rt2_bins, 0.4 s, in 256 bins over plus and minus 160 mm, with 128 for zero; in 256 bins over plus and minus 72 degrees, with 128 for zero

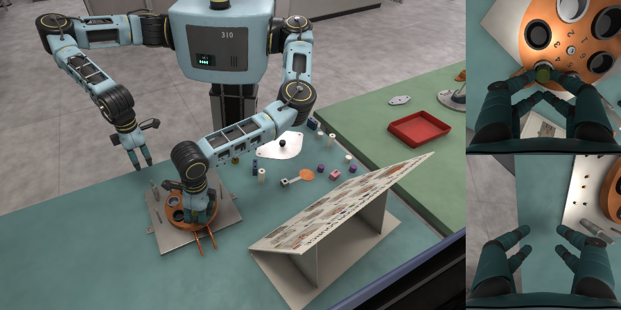R 423 -196 959, 0 0 -100, 74 67 0, 38, tips 18 -27 131, 19 27 131, -19 28 131, -19 -27 131. L 562 42 925, 0 0 -100, -100 5 0, 17, tips 19 16 130, 19 -17 130, -19 -7 127, -19 6 127. Base. Camera 911 220 1555, -67 -16 -72, -20 98 -3

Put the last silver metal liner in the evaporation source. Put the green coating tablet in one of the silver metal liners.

0 128 128 128 128 128 128 167 128 128 128 128 128 128 128 128 128 128 128 128 128 128 127 128 128 128 217 128 137 130 128 116 132 128 125 130 128 132 129 128 128 128
